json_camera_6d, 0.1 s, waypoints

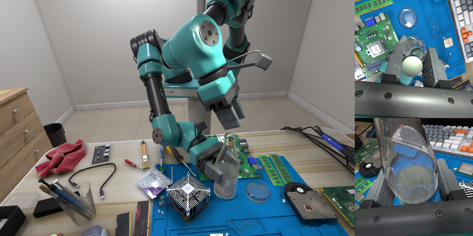R 132 138 492, 59 44 -68, -81 32 -49, 61. L 129 2 425, 47 85 22, -48 46 -74, 30. Camera 1205, -5 -87 -49
{"right": {"position": [0.132, 0.138, 0.492], "rotation": [-0.001, -0.836, -0.549, -0.807, 0.324, -0.493], "gripper": 0.061}, "left": {"position": [0.129, 0.002, 0.425], "rotation": [0.739, -0.243, -0.628, -0.481, 0.462, -0.745], "gripper": 0.030}}

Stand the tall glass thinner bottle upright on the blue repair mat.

{"right": {"position": [0.132, 0.138, 0.492], "rotation": [-0.003, -0.835, -0.551, -0.807, 0.328, -0.492], "gripper": 0.051}, "left": {"position": [0.135, 0.009, 0.420], "rotation": [0.725, -0.297, -0.621, -0.463, 0.457, -0.759], "gripper": 0.000}}
